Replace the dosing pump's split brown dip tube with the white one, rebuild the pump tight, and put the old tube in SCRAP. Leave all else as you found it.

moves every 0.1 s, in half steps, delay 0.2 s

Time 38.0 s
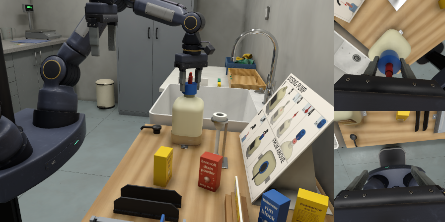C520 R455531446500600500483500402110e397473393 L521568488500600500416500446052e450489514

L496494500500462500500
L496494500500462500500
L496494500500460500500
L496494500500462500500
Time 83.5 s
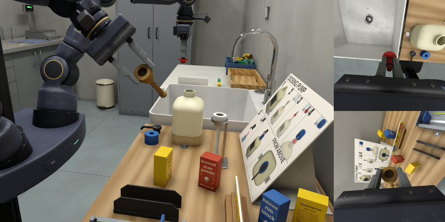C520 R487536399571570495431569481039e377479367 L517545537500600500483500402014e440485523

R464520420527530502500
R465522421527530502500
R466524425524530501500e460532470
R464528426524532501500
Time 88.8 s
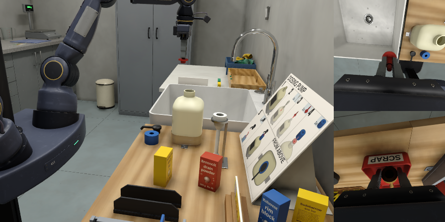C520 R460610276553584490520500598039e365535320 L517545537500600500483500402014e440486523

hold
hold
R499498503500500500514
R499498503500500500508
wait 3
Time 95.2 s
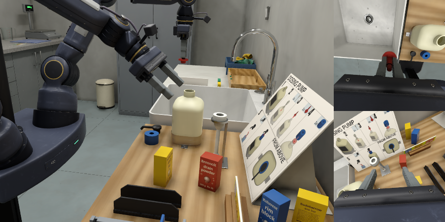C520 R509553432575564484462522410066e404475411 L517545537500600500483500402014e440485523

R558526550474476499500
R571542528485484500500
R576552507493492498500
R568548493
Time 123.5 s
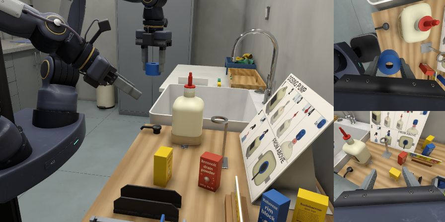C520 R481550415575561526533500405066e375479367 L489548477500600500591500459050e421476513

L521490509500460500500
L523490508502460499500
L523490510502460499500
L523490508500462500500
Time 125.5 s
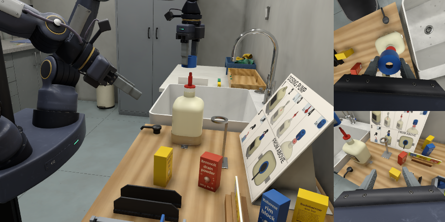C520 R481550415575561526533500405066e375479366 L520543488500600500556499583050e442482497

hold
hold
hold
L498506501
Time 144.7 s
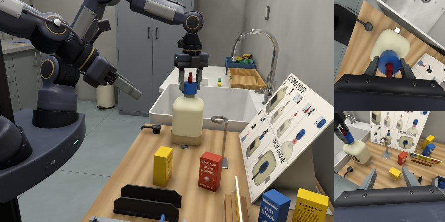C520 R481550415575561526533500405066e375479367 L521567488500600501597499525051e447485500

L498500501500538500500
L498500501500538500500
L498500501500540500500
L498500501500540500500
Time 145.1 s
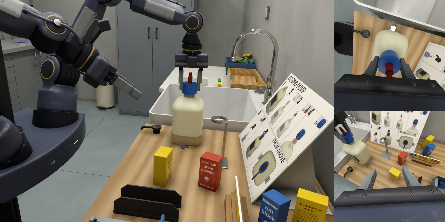C520 R481550415575561526533500405066e375479367 L521567488501600501600499496051e447486501

L498500501500538500500
L498500501500538500500
L496500501500538500500
L496500501501540502500
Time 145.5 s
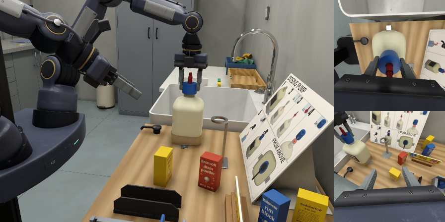C520 R481550415575561526533500405066e375479367 L522567488501600500595499468051e448486503

L496500501501540502500
L496500501500540500500
L496500501501540502500
L496500501501538502500
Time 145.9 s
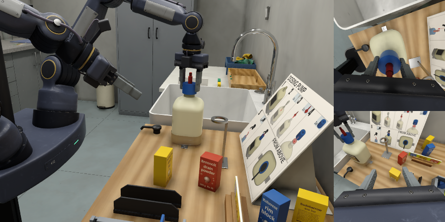C520 R481550415575561526533500405066e375479366 L522567488501600500582499443051e448486505

L496500501500538500500
L496500501501540502500
L496500501501540502500
L496500501500540500500
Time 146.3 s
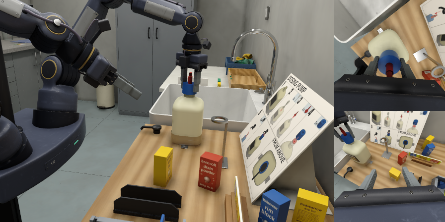C520 R481550415575561526533500405066e375479366 L522567488501600500563499422051e448486507

L496500501501540502500
L496500501501538502500
L496500501500538500500
L496500501501538502500
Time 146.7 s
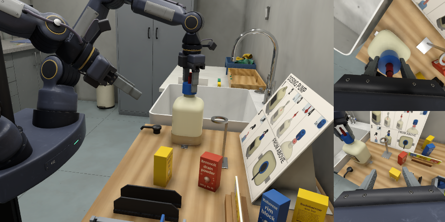C520 R481550415575561526533500405066e375479366 L522567488501600500538500408051e448487508

L496500501503540501500
L496500501502540499500
L496500501501540502500
L496500501501538502500
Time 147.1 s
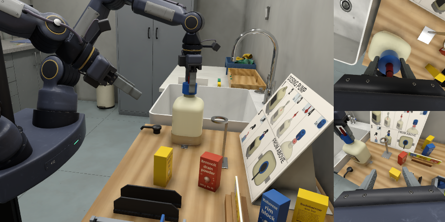C520 R481550415575561526533500405066e375479366 L522567488501600500511500401051e449487510

L496500501502540499500
L496500501502538499500
L497500503501538502500
L497500503501540502500
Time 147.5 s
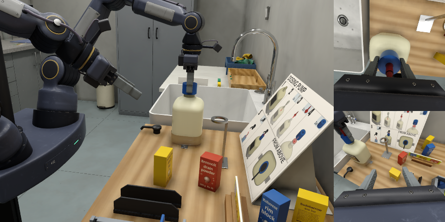C520 R481550415575561526533500405066e375479366 L521568488501600500482500402051e449488511

L496500501502540499500
L497500503502540499500
L497500503503538501500
L497500503503538501500
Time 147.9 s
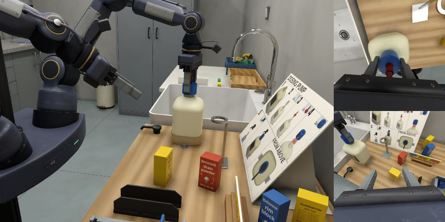C520 R481550415575561526533500405066e375479366 L521568488501600500455500411051e449488513

L497500503502538499500
L497500503502540499500
L497500503502540499500
L497500503502540499500
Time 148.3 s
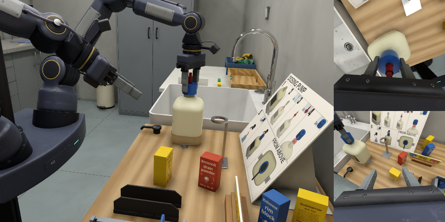C520 R481550415575561526533500405066e375479366 L521568488500600499433500426050e450489514

L497500503502538499500
L497500503502538499500
L497500503502540499500
L497500503502540499500
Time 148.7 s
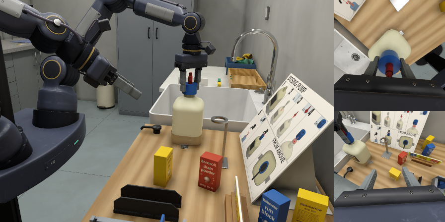C520 R481550415575561526533500405066e375479366 L521568488500600499414500448050e450489515

L497500503502538499500
L497500503502538499500
L497500503502540499500
L497500503502540499500
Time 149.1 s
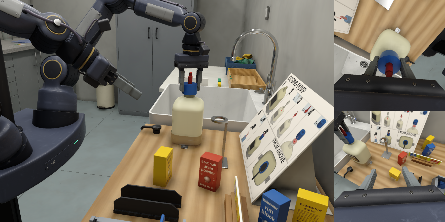C520 R481550415575561526533500405066e375479366 L521568488500600499403500474050e451490517

L497500503502540499500
L497500503502538499500
L499500503502538499500
L499500503502540499500
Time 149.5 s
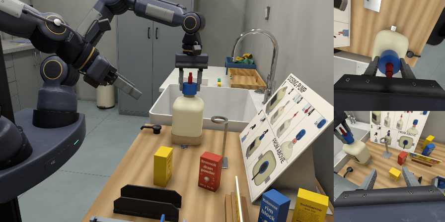C520 R481550415575561526533500405066e375479366 L521568488500600499400500503050e451491518

L499500503502540499500
L499500503502538499500
L499500503500538500500
L499500503500540500500
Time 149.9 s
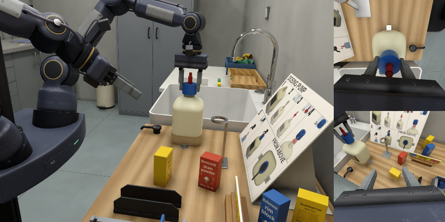C520 R481550415575561526533500405066e375479366 L521568488500600500405500531050e452492519

L499500503500540500500
L499500503500540500500
L499500503500540500500
L499500503500538500500
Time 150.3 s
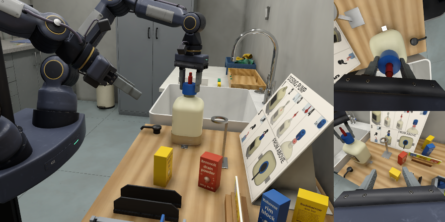C520 R481550415575561526533500405066e375479366 L521568488499600500415499553050e452492520

L499500503500538500500
L499500503500540500500
L499500503500540500500
L499500503500540500500
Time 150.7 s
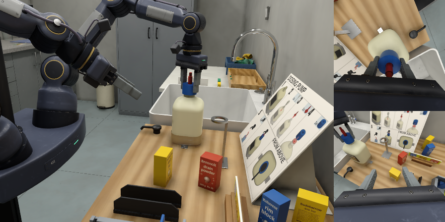C520 R481550415575561526533500405066e375479367 L521568488499600500436499577050e452493521

L499500503500540500500
L499500503500538500500
L498500501500538500500
L498500501500540500500
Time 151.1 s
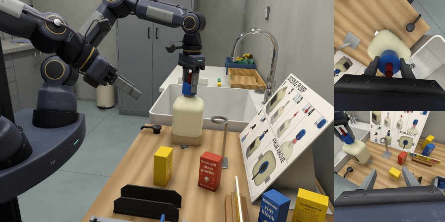C520 R481550415575561526533500405066e375479367 L521568488500600500461499592050e453494523

L498500501500540500500
L498500501500540500500
L498500501500536500500
L498500501500524500500
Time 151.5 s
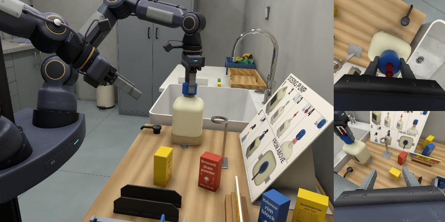C520 R481550415575561526533500405066e375479367 L521568488500600500488499599050e453495524

hold
hold
hold
L498500501500500500518
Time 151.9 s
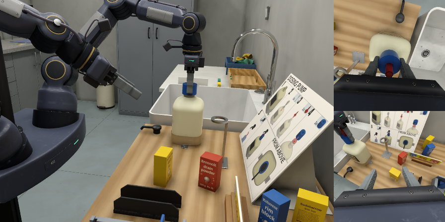C520 R481550415575561526533500405066e375479367 L521568488500600501506499600050e454495525

hold
hold
hold
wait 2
L498498501500492500500
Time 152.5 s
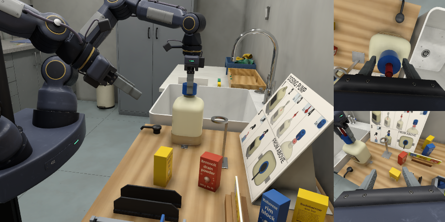C520 R481550415575561526533500405066e375479367 L521568488500600501506499600068e454495525

L498498501500458500500e500500500
L499496498499420498500
L497498499499398498500
L497498499500394500500
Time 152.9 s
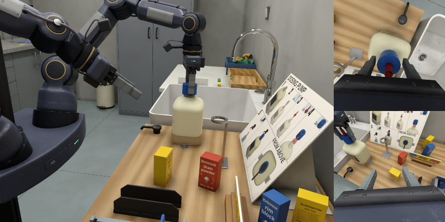C520 R481550415575561526533500405066e375479366 L521568488500600500486500599068e454495525

L498498501500394500500
L500498500500392500500
L498498501500394500500
L498498501500396500500
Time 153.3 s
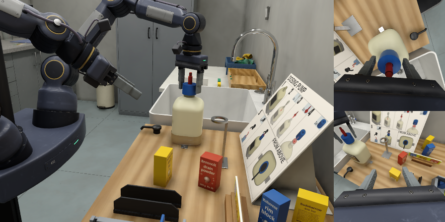C520 R481550415575561526533500405066e375479367 L521568488500600500422500562068e452493522

L498498501500396500500
L497500499500392500500
L498498501502392499500
L498498501500396500500
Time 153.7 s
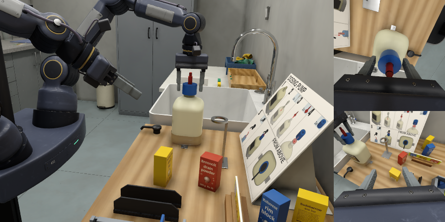C520 R481550415575561526533500405066e375479367 L521568488500600500400500491068e451491518

L498498501500394500500
L496498501500394500500
L497498499500392500500
L497498499499394498500
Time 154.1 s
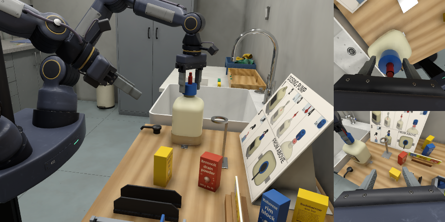C520 R481550415575561526533500405066e375479367 L521568488500600500433500425068e450489514

L498500501500396500500
L498498501500394500500
L498498501500394500500
L497498499500392500500
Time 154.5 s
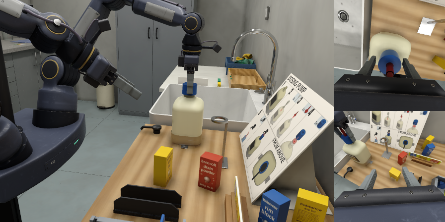C520 R481550415575561526533500405066e375479367 L521568488500600500502500400068e449488510

L496500500500394500500
L498500501500394500500
L498498501502394499500
L500498500499394498500
